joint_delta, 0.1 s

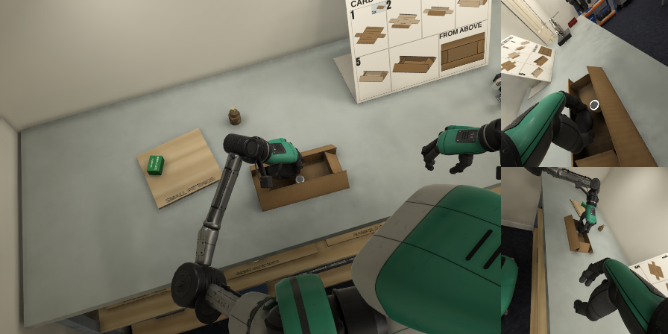R joints 130 89 -113 135 104 -60 -12, 375 -204 135, -1 0 -100, 55 83 0, 34, tips 15 23 124, 23 71 126, 6 72 126, -9 40 66, -21 39 59. L joints 47 42 -33 99 80 -82 -41, 502 149 23, 0 1 -100, -23 97 1, 26, tips 16 -27 123, 24 -69 126, 6 -68 125, -10 -43 56, -22 -42 51. Torso joints 229. Base. Camera -63 243 1082, 50 0 -87, -17 -98 -10

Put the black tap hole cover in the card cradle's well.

R500500500500500500500499t500500500i500500500m500500500r500500500l500500500 L495500499498496506496485t501486496i499508498m500507498r500500500l500500500 B500500500
